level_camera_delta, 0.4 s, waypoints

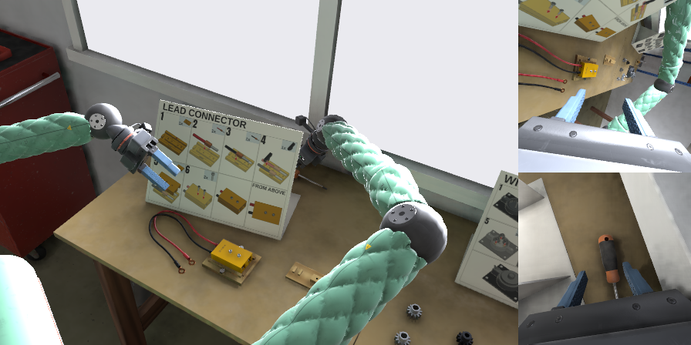R 115 944 1134, -46 84 30, 55 0 84, 64. L -211 782 883, 76 53 -39, 47 -85 -24, 67. Base. Camera 1858, 1 65 76, 100 -1 0

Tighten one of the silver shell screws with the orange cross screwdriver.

R480538514500501500500 L500500500 B500500500
